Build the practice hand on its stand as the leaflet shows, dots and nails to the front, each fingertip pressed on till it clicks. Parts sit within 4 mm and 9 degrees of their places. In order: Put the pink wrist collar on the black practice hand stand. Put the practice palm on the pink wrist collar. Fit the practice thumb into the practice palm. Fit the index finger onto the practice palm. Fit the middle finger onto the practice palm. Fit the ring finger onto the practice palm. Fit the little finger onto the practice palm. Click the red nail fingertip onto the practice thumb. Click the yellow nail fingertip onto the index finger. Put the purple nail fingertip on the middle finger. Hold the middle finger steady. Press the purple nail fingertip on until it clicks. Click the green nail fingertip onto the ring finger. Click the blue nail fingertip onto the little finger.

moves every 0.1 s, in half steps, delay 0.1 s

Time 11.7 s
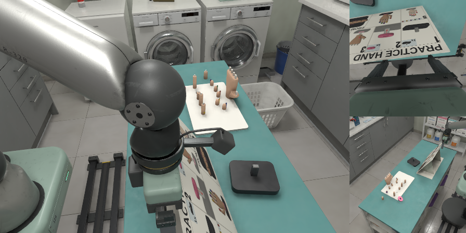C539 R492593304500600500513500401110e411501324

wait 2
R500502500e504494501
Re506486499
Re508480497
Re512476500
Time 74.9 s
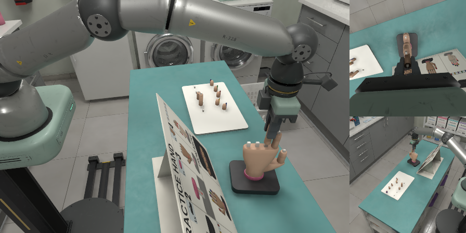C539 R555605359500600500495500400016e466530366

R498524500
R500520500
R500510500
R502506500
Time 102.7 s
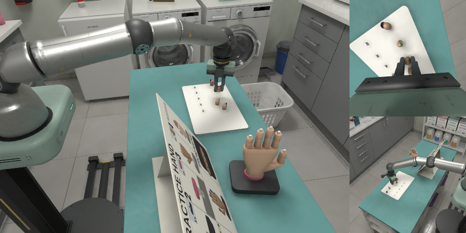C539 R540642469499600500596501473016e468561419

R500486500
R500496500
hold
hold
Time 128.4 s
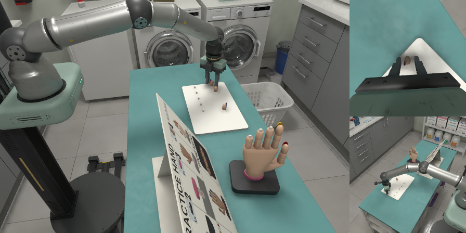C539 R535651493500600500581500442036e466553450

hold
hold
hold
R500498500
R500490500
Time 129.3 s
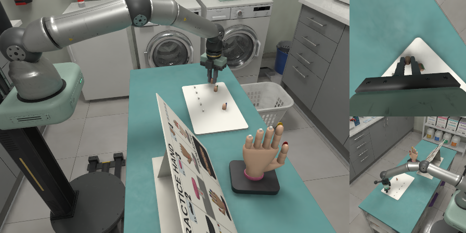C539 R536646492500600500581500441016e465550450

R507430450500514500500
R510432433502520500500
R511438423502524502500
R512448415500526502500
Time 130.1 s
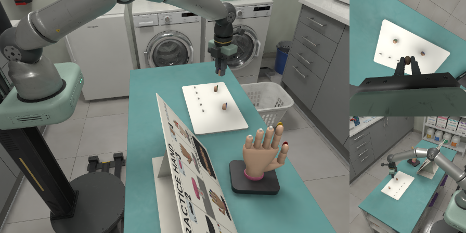C539 R540620462500600501560500420016e461529431

R513462405500528500500
R513460407500528500500
R513460407500526500500
R513460407498526500500
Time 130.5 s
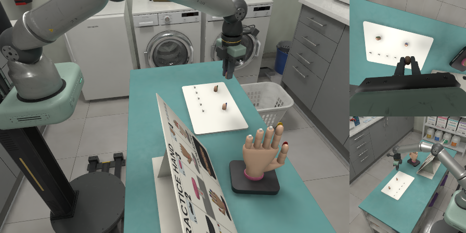C539 R543611441500600501541501409016e459525421

R513458409498528500500
R513458409500528500500
R513458407500528500500
R513458409500526500500
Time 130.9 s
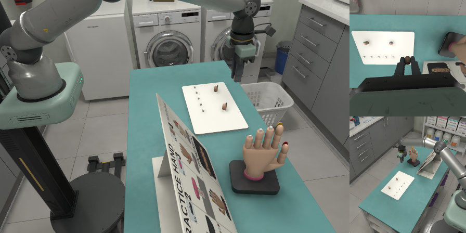C539 R546602420500600500521500402016e458524413

R513460411500526500500
R512466419500524502500
R512472433500520502500
R508482457498512500500
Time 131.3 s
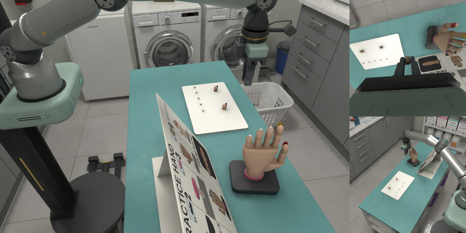C539 R548593401500600501501501400016e459528407

R503492478498506500500
R501498492
hold
R500498500
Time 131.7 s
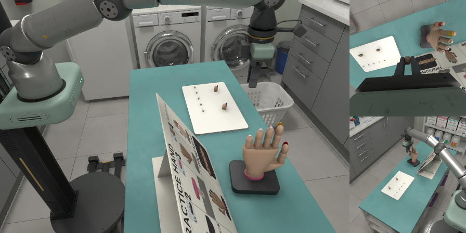C539 R549590394499600500495500400016e460533406

hold
hold
hold
R500500498
hold
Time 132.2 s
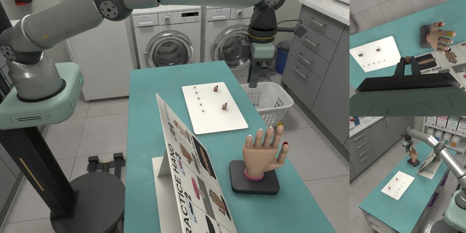C539 R549590394499600500495500400016e460533406

hold
hold
B500495500
B500484500
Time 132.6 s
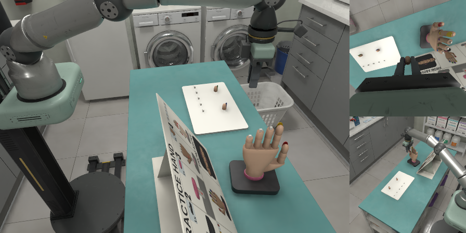C539 R550590394500600500495500400016e461533406

B501469500
B501457500
B500449500
R500500498502500498500 B500448500
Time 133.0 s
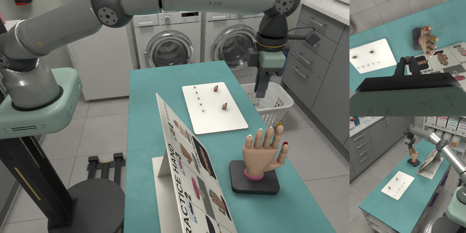C539 R552590379499600500495500400016e462533394

B501453500
R500500502500500500500 B501463500
B500477500
hold
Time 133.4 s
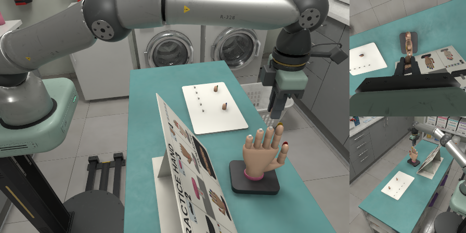C539 R555590360500600501495501400016e465533373

hold
hold
hold
hold
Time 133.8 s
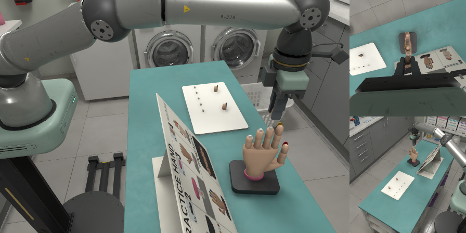C539 R555590360500600500495500400016e465532371

R500500500
hold
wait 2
R500504502
R498508502
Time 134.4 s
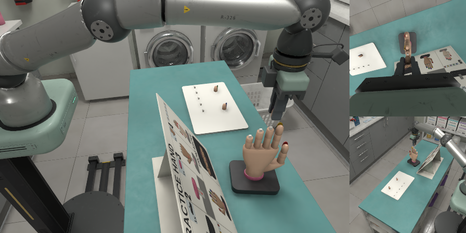C539 R555590359500600500495500400016e465533371

R498516502
R500522500
R502520500
R500510500
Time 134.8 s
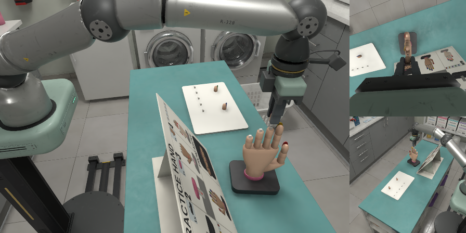C539 R554594360500600500495500400016e465532371

R498502500
hold
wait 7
R500500502
hold
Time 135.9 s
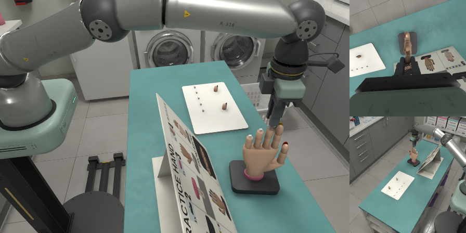C539 R554595360500600500495500400016e465532371

hold
hold
R500508500500502500500
R500514498500504502500
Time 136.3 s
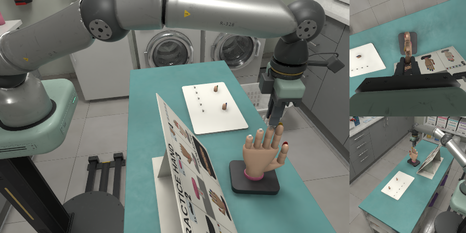C539 R554595360500600500494500400016e465532371

R500512498500504502500
R502508500
R500506502
R500508500
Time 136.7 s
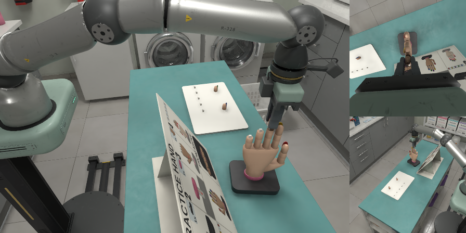C539 R554597360499600500492500400016e466534371

R500506500
R500508500
R500512500
R498516500
R498522500
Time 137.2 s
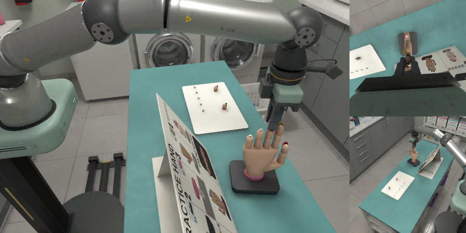C539 R554598360500600500492500400016e466533371

R500528500
R500532500
R498536500
hold
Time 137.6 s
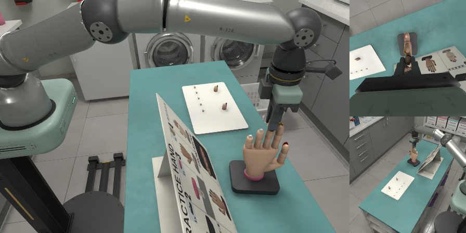C539 R555598360500600500492500400017e465533371

hold
hold
R500530502
R500532502
R498534502
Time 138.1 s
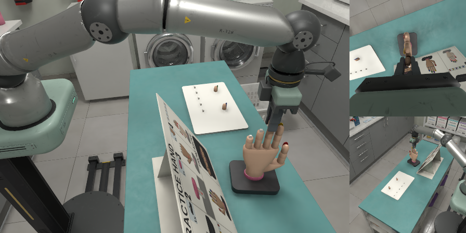C539 R554599360500600500492500400016e465533371

hold
R498530500
hold
hold
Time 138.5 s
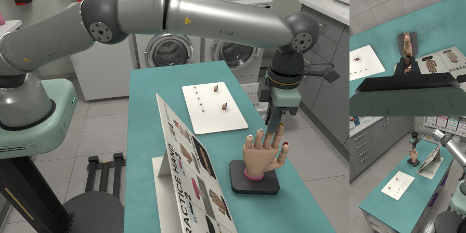C539 R554600360501600500492500400016e465533371

hold
R498530502
R498534502
R498534500
R498534500
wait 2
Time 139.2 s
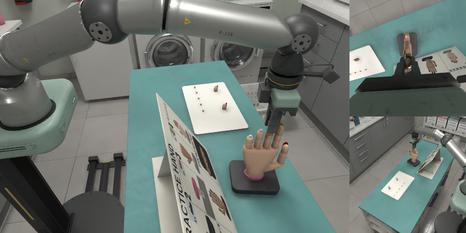C539 R554601360501600500492500400016e465533370

R500514502
R500494502
R500484500
R500478500
R500482502
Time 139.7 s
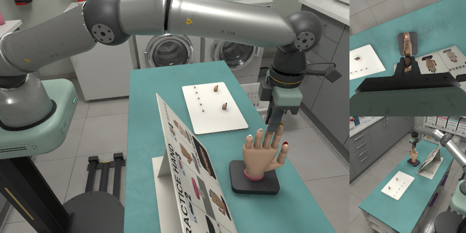C539 R554599360499600500492500400016e466534371

R500484500
R500488500
R500494500
R500498500
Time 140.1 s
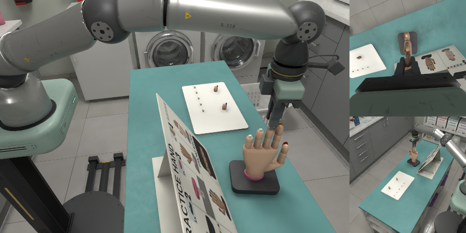C539 R554595360499600500492500400016e465533371

hold
hold
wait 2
R500494500
R500488498
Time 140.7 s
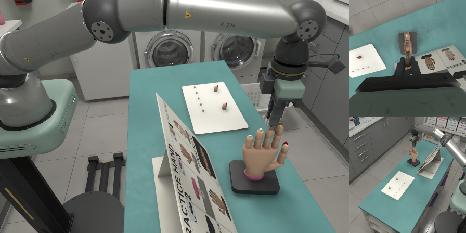C539 R554595360499600500492500400016e465533371

R500484498
R500486500
R500502500502502502500
R498518500504504503500
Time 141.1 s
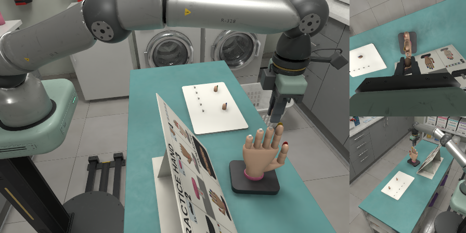C539 R554592360499600500492500400016e465533372

R498528498
R498524500
R500516500
R502508500
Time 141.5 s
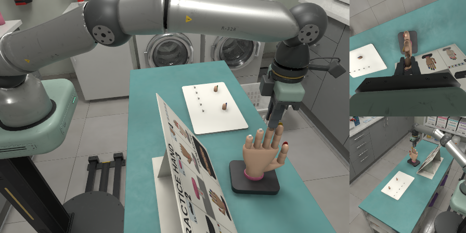C539 R554596359498600502490502400016e466534371

hold
hold
hold
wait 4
R500506500
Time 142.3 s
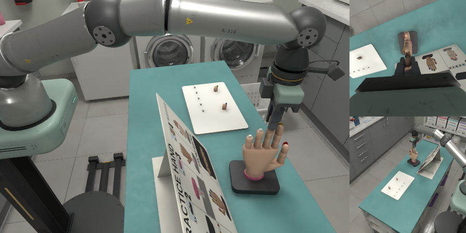C539 R554597360498600502490502400016e466535371

R500512500
R500514500500502502500
R500510500
R500508502500500500500
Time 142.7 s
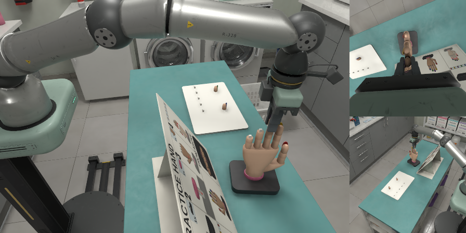C539 R554600360497600502490502401016e466536371

R500506500
R500506500
R500508500
R500510500
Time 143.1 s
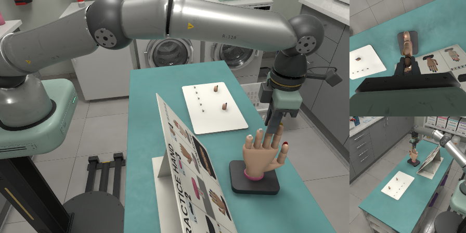C539 R554601360498600502490502401016e466536371

R500514500
R500520502
R498526502
R498530502
R500532500
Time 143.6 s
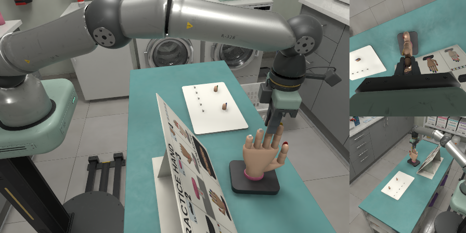C539 R554601360499600501490501401016e466535371

hold
R498532502
hold
hold
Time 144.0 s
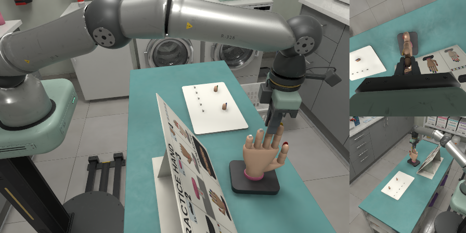C539 R554601360499600501490501401016e466536371

R500536502
R498540502
R498542502
hold
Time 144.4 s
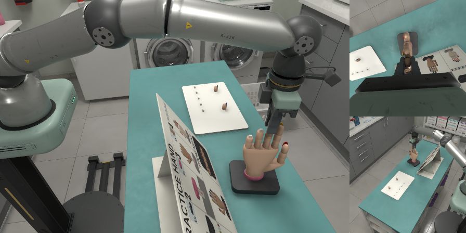C539 R554601360499600501490501401016e466535371

hold
R498546502
R498550502
hold
R497552504
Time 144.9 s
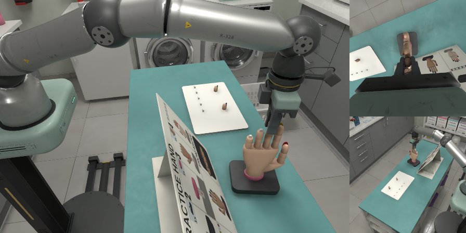C539 R554601359500600501490501401016e466535371

hold
hold
R499538504
R499524504
R498512502
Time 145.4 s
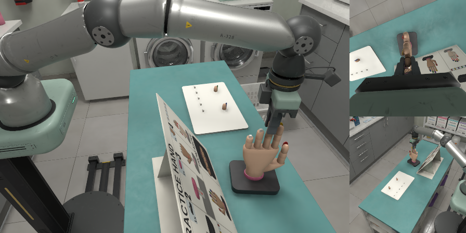C539 R554601359499600501490501401016e466535371

R498504502502498502515
R500504502502500502513
R500504502
hold
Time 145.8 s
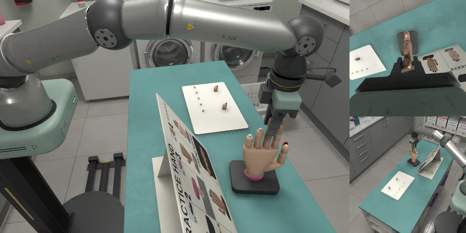C539 R554602360497600502490501401029e467536371

R500498500
R500494498
R500490500
R500488500
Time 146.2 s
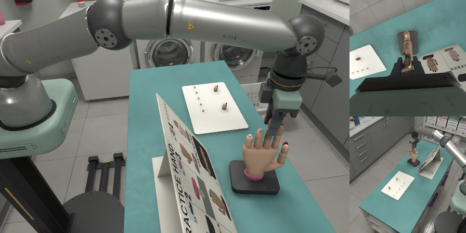C539 R554600359497600502490502401029e467536371

R502490500
hold
R500500500
hold
hold
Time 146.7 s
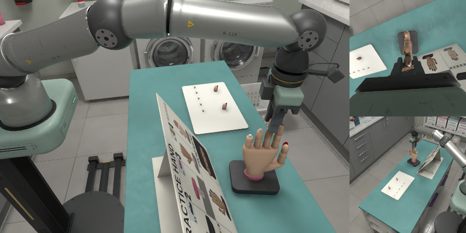C539 R554599360497600502490502401029e467536371

R500500500500500500471
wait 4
R500502500
R500506500
R500508500
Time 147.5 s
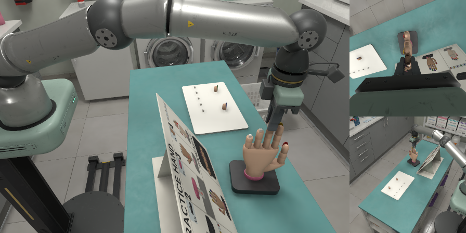C539 R554599360497600502490502401016e467536371

R500512500
R500516500
R500520502
R500522502
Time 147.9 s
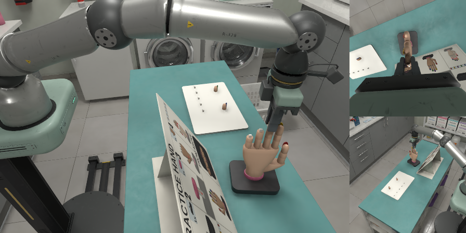C539 R554600360498600502490502401016e467536371

hold
R498518500
hold
hold
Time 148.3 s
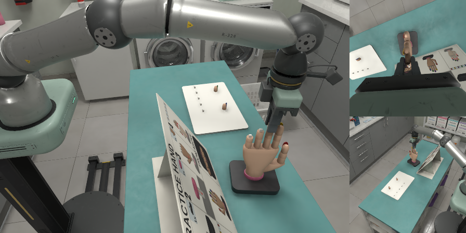C539 R554600360498600502490501401016e467536371

R500518502
R500514502
R500506502
R500504500500500500520
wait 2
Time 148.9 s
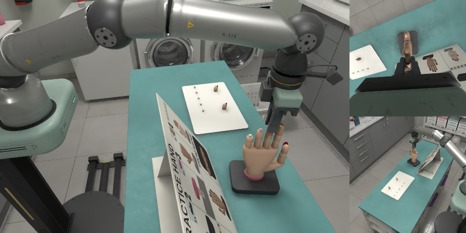C539 R554600360498600502490501401021e466536371

R500500500
R500492500
R500478500
R499464504
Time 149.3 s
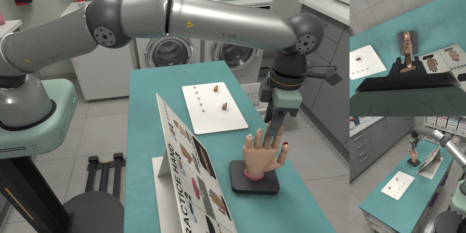C539 R554600360498600502490501401036e466535371

R499452508
R497456522500506502500
R492468545500516502500
R490482571500522500500
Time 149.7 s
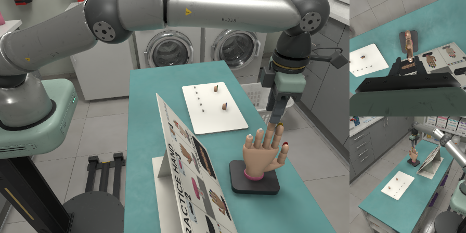C539 R554591362498600502488501401036e466533373

R487494591498528500500
R485508603498532500500
R487516605500534500500e488468539
R488520601500534500500e492480539
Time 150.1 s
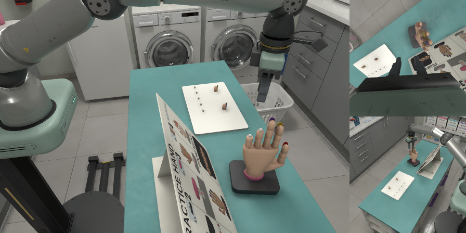C539 R551589381498600501467500405036e463523381

R488524601500532500500e494484546
R485524603500532500500e495490550
R488526601498532500500e497496552
R488528599498532500500e499500552
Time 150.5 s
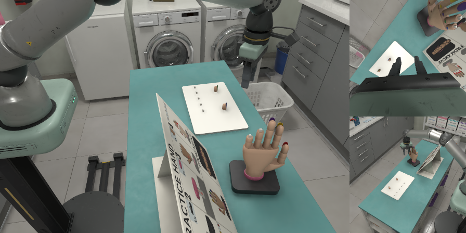C539 R548594404498600501444500417036e461519391

R486530599500532498500e499502552
R484530599500532498500
R486532599500532500500
R488534599500530500500
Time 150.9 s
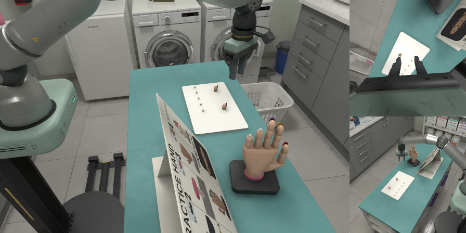C539 R545601426499600500425500434036e461520403

R489538595500530500500
R489540595500530498500
R487546595500530498500
R487548593500530500500
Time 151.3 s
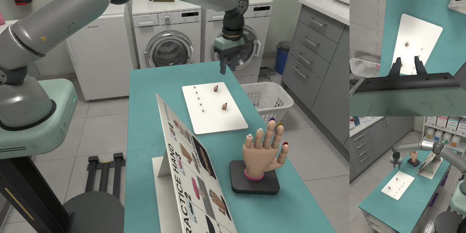C539 R542609448500600500412500453036e462526417

R489554589500530500500
R490562585500528498500
R489568579500524498500
R490572567500520500500
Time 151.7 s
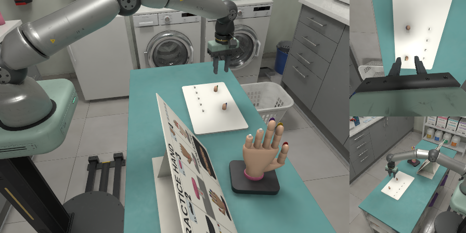C539 R540621469500600500403500475036e462538429

R495576550500516500500
R498568530500510498500
R498550514
R499532506
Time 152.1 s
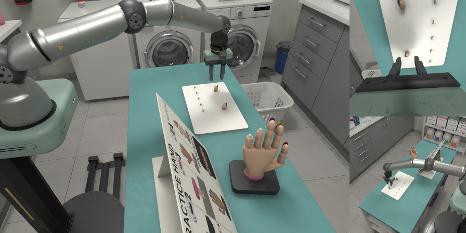C539 R538637480500600500401500487036e462553437

R502518502500500500500
R502508500
hold
hold
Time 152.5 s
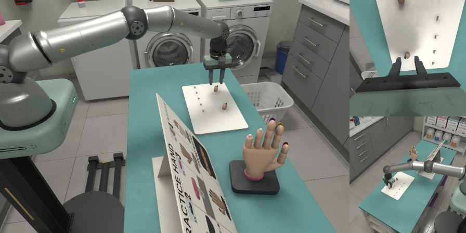C539 R538642481501600500401501487036e463558438

hold
R500508498
R502516498
R502526498
R502532500
